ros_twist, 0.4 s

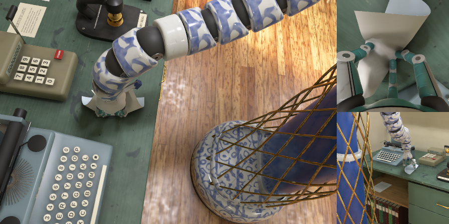R 696 71 796, 2 -10 -99, -16 98 -10, 40, tips 0 -54 147, 13 7 146, -13 8 146. Camera 575 457 1664, -6 -43 -90, -99 -11 12

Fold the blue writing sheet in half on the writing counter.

twist: {linear: {x: 0.001, y: -0.001, z: 0.003}, angular: {x: 0.27, y: 0.03, z: 0.00}}
gripper: {position: 0.041}
thumb: {thumb_x: 0.000, thumb_y: 0.000, thumb_z: 0.000}
index: {index_x: 0.000, index_y: 0.000, index_z: 0.000}
middle: {middle_x: 0.000, middle_y: 0.000, middle_z: 0.000}
